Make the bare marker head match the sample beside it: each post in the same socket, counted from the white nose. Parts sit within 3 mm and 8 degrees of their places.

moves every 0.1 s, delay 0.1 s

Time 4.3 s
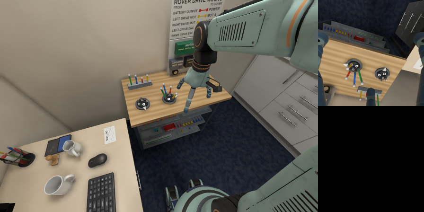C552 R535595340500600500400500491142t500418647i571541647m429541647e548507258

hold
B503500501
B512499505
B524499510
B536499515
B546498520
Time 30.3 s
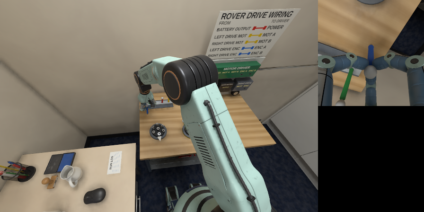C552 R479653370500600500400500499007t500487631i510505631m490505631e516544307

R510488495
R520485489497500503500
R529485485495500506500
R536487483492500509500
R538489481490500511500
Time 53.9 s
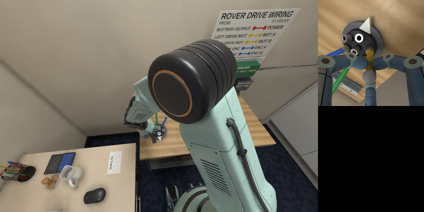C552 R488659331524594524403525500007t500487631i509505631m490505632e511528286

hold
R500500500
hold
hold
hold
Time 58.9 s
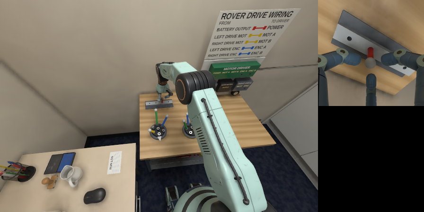C552 R506662399500600500401500489034t500475633i522513632m478513632e527566323

R500511499t500503500i496497500m504498500
Rt500503500i496497500m504498500
R500500500t500503500
Rt500500499i498499499m502499499
Rt500503498i495498497m505497497
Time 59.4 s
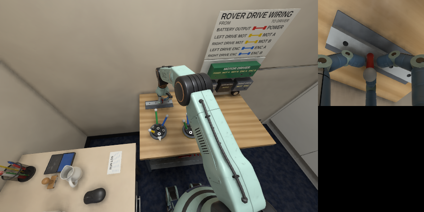C552 R506667399500600500401500489021t500481633i516509632m484509632e527568324

Rt500504500i496498500m504498500
Rm503498501
Rt500503501i498498502m502499502
Rt500499500i500500501m500500501
Rt500503499i496498498m504498498
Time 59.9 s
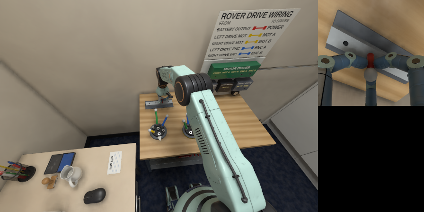C552 R506667399500600500401500489011t500486633i512507632m489507632e527568324

Rt500505497i494496495m506496495
R500499500t500503498i496498497m503498497
R500496500i497498498m503498498
R500493500t500503498i496498497m504498497
R500491500i496497497
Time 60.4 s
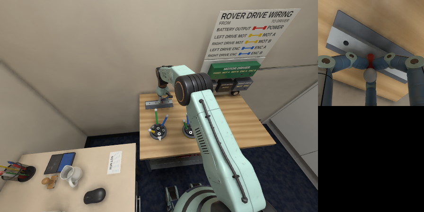C552 R506667399500600500401500489008t500487632i510506631m490506631e527568324

R500490500m505497497
R500490500
R500492500i495497497
R500495500t500504498
hold
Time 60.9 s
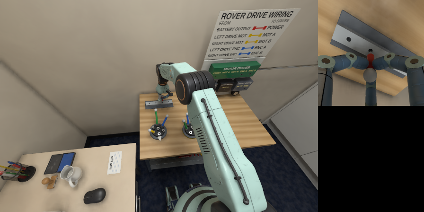C552 R506662399500600500401500489008t500487631i510506631m490505631e527565323

Rm505497497
hold
R500499500i494496496m506497496
R501491498t500504497
R502482494500501501500t500505497
R504472485
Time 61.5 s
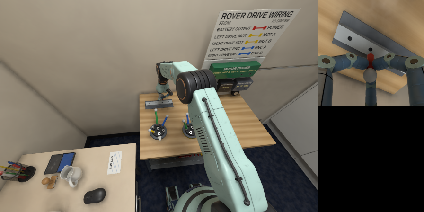C552 R506658398500600500401500489007t500487631i509506631m490506631e528564322

R507467475501500502500
R509466465502500505500m507496496
R511468459502500506500
R513472455502500507500
R513476453502500509500
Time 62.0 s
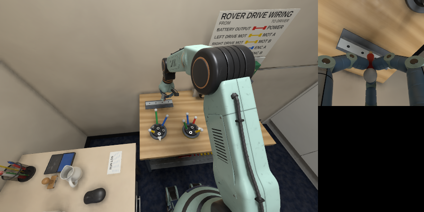C552 R510642382492600504401493490007t500487631i510506631m491505632e533539309

R512480451502500509500
R512483449502500509500
R511487448502500509500
R510492447502500509500
R508501448502499507500
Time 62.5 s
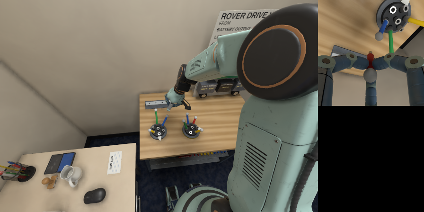C552 R516633354475596510404476489007t500487631i510506631m491505632e542518285

R504511451501499505500
R497526463500500503500
R491539476
R489542490
R489539499
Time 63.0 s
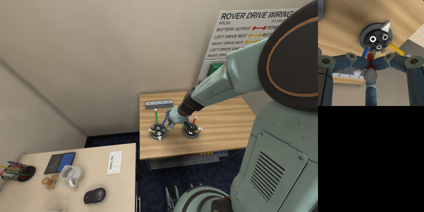C552 R514645334468594512405470488007t500487631i510506631m491505632e544513278

R491527502
R494517502
R497508501
hold
R500500500
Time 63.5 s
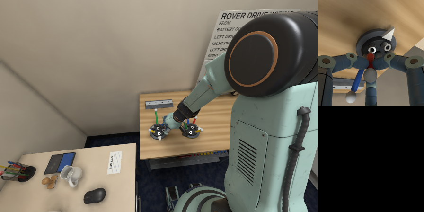C552 R511656335468594512405470488007t500487631i510506631m491505632e540520289

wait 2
R499501500
R497503500501500501500
R497504500
R498504499
R498504500501500501500
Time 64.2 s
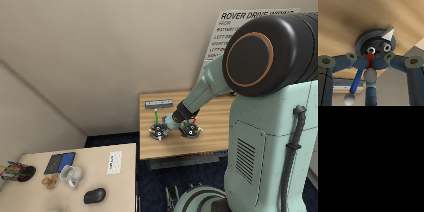C552 R510657335467594513406469488007t500487631i510506631m491505632e540521290

R498505500
R498505500
R498504501
R499504501
R499505500
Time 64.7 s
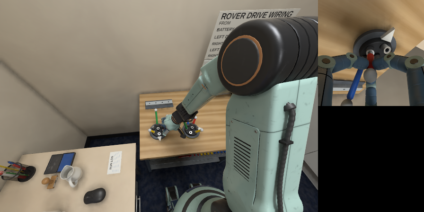C552 R508660335467593514406468487007t500487631i510506631m491505632e539523292

R498505500
R498504501
R498504501
R499504500
R499503500
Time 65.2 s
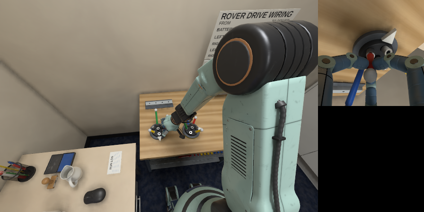C552 R508662335467593514406468487007t500487631i510506631m491505632e538524294

hold
R500500500
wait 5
Rt500503498i497498498m504498497
Rt500501500i499500500m501500500
Rt500498500i502501500m498501500
